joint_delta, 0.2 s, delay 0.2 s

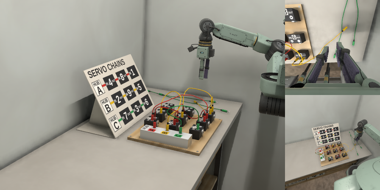R joints 90 112 -68 103 -62 105 23, 590 -237 176, -1 0 -100, -5 -100 0, 22. Torso joints 599. Base. Camera 175 1448 604, 38 -87 -30, -91 -41 3

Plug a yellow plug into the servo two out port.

R494507451460479470604500 B500500500
